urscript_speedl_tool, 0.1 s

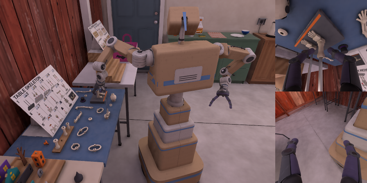R 630 827 1124, -37 51 -78, -80 26 54, 126, tips 0 -74 146, 0 74 147. L -338 805 1289, -30 88 36, -73 3 -68, 36, tips 0 26 146, 0 -26 146. Base. Camera 881, 0 53 85, 100 1 0

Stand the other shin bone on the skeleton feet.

speedl(in_tool([0.000, 0.000, 0.000, 0.00, 0.00, 0.00]), a=5) # right
rq_move(0) # right
set_thumb([0.000, 0.000, 0.000]) # right
set_index([0.000, 0.000, 0.000]) # right
speedl(in_tool([0.059, 0.014, -0.035, 0.17, 0.02, 0.34]), a=5) # left
rq_move(182) # left
set_thumb([0.000, 0.000, 0.000]) # left
set_index([0.000, 0.000, 0.000]) # left
set_base([0.000, 0.000, 0.00])
